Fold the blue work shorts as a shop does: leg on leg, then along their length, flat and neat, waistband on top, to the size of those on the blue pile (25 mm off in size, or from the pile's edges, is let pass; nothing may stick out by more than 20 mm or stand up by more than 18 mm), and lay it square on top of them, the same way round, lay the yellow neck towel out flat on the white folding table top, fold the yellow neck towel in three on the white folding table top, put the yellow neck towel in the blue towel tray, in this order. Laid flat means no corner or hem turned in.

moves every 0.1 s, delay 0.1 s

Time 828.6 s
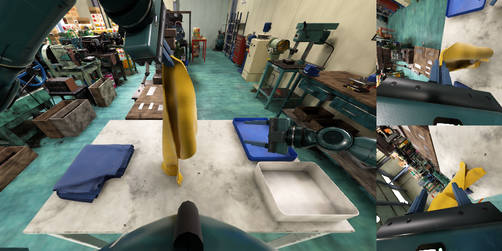C540 R554582339429541557501582442061e635545247 L490522339526568568492572431003e410521302 E500540

hold
hold
hold
hold
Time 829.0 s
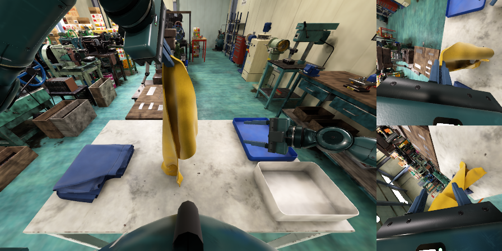C540 R554582339429541557501582442061e635545247 L490522339526568568492572431003e410521302 E500540

hold
hold
hold
hold
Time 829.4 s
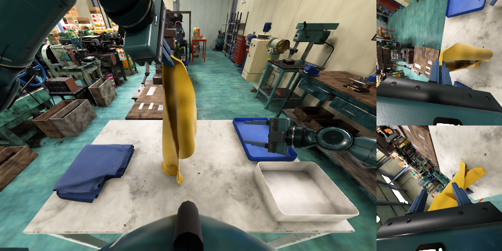C540 R554582339429541557501582442061e635545247 L490522339526568568492572431003e410521302 E500540

hold
hold
hold
hold
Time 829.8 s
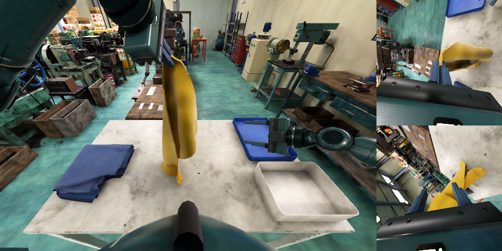C540 R554582339429541557501582442061e635545247 L490522339526568568492572431003e410521302 E500540

hold
hold
hold
hold
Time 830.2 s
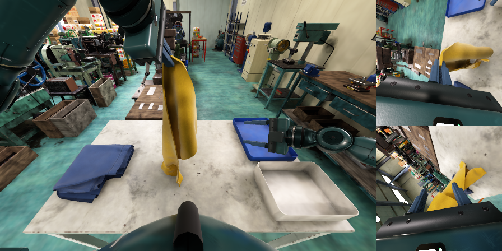C540 R554582339429541557501582442061e635545247 L490522339526568568492572431003e410521302 E500540

hold
hold
hold
hold
L500499500500505500500
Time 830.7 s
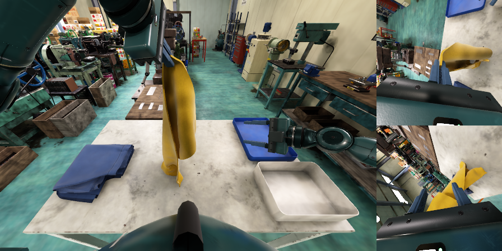C540 R554582339429541557501582442061e635545247 L490522339526568568492572431003e410521302 E500540

L501499500500511500500
L500499500500514500500
L500500501500514500500
L500499501500514500500
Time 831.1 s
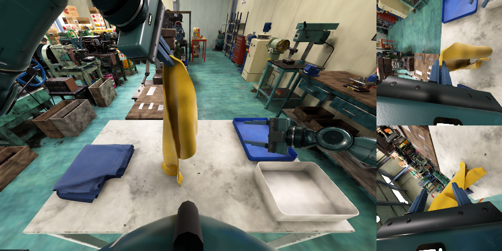C540 R554582339429541557501582442061e635545247 L490522338536568563482572433003e408524301 E500540

L500500500500514500500
L500499500500514499500
L500499500500514500500
L500499500500514500500
